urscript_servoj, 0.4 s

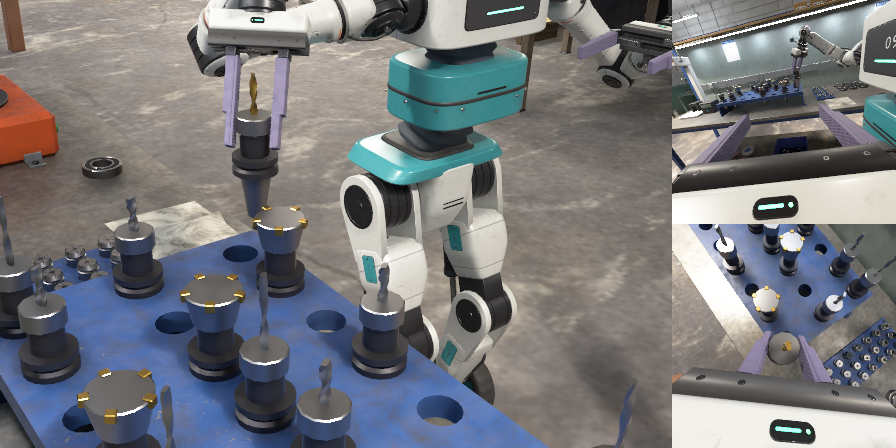R joints -42 78 83 97 -113 106 28, 339 -680 289, 36 -32 -88, -68 -73 0, 48. L joints 11 46 -2 129 -61 60 -49, 359 74 285, 11 -99 -7, -99 -10 -3, 128. Torso joints 381. Camera 1219 -1212 696, -70 54 -46, 60 80 2
servoj([-0.7382, 1.3665, 1.4543, 1.6860, -1.9674, 1.8511, 0.4845]) # right
rq_move(159) # right
servoj([0.1923, 0.7950, -0.0426, 2.2499, -1.0569, 1.0455, -0.8489]) # left
rq_move(0) # left
set_torso([0.381])

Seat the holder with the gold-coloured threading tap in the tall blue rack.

servoj([-0.7637, 1.3788, 1.3641, 1.5611, -1.9927, 1.6974, 0.4360]) # right
rq_move(179) # right
servoj([0.1861, 0.7952, -0.0367, 2.2498, -1.0527, 1.0481, -0.8538]) # left
